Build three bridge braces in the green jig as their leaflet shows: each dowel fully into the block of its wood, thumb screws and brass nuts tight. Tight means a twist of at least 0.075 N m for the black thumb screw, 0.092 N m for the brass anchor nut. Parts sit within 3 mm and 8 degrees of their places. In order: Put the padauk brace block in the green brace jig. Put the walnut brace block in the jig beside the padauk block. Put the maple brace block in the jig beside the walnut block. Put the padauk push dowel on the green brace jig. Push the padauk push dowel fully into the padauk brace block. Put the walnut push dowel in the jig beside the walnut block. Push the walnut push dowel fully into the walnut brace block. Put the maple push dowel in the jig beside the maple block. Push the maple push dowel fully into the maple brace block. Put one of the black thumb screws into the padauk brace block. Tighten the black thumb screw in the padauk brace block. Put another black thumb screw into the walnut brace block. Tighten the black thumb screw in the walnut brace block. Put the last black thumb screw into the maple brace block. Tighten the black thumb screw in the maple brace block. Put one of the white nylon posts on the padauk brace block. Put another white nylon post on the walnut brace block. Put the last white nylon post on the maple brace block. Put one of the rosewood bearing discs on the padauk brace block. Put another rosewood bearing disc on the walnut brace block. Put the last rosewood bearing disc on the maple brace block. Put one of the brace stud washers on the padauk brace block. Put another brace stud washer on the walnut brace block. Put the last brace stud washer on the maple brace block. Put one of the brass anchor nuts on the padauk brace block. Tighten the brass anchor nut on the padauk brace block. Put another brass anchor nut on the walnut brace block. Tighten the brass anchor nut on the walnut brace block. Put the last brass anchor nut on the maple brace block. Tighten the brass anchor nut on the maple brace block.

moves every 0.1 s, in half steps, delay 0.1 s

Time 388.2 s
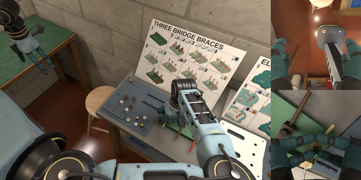C554 R541667333500600500400500500000t519493608i519507608m481510609r481490609e540591259 L401628376500600500585500447112t519566631i519434631m481434631r481566631e332544360

R477500509500650500500i500498498
R478500513500654500500t500501499i500497498m500494496r500506496
R483500516500652500500t500502499e499504523
R487500515500628500500t500502498i500496497m500493495r500507495e499500516
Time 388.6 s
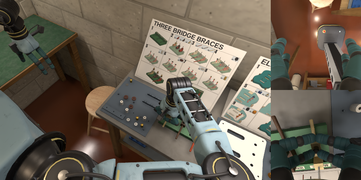C554 R537667334501600500433501574000t519493608i519506608m481510609r481490609e540592260 L401628376500600500585500447112t519566631i519434631m481434631r481566631e332545360

R492500512500596500500r500508495
R495500507502558502500
hold
hold
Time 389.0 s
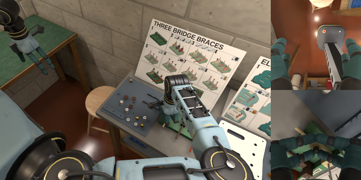C554 R536667336500600499479501598000t519494607i519506607m481510609r481490609e540592263 L401628376500600500585500447112t519566631i519434631m481434631r481566631e332545360

R498500498500502500500
hold
hold
R499500496500486500500i500497498r500507495
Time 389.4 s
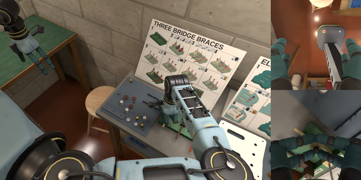C554 R536667336500600500482500598000t519494607i519506607m481510609r481490609e540592263 L401628376500600500585500447112t519566631i519434631m481434631r481566631e332545360

R501500494500466500500t500499500i500501499m500496497r500503497
R503500487500426500500t500495501i500505501m500501499r500499499
R508500482500388500500t500494502i500506502m500502500r500497500
R514500481500362500500i500505502m500503500e501494485
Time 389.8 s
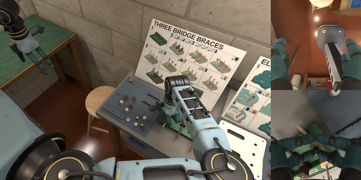C554 R536667335500600500458501591001t519491608i519508608m481510609r481490609e540592262 L401628376500600500585500447112t519566631i519434631m481434631r481566631e332545360

R519498482500350500500e501492485
R520498488500346500500m500501500e501492494
R521498491500348500500t500505500i500495500m500495500r500505500
R520500496500372500500i500495500m500495500
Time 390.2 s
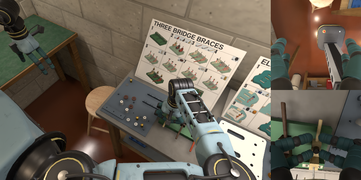C554 R539667333500600500404500529008t519488609i519512609m481513609r481488609e540591259 L401628376500600500585500447112t519566631i519434631m481434631r481566631e332545360

R514500497500406500500t500505500i500495500m500495500r500505500
R506500499500456498500t500503500m500499500r500501500
R498500498500506498500t500501499i500499499m500497498r500503498
R487502499500564500500t500501498i500497497m500496496r500505496
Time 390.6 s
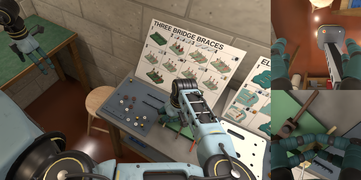C554 R541667333500600500402500481000t519493609i519507609m481510610r481490610e540591259 L401628376500600500585500447112t519566631i519434631m481434631r481566631e332544360

R482500500500610500500
R478500503500638500500i500498498e500500510
R477500507500650500500t500501499i500498498m500495497e501496512
R478500513500654500500i500497498m500494496r500505496
